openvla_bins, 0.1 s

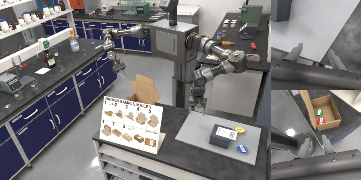R -87 -110 1887, 54 84 -7, -73 42 -54, 36. L 417 153 1519, 12 79 60, -93 -11 34, 76. Base. Camera 1995, -9 -84 -54

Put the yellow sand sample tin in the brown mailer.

128 128 128 128 128 128 83 142 129 125 126 124 127 176 128 128 128
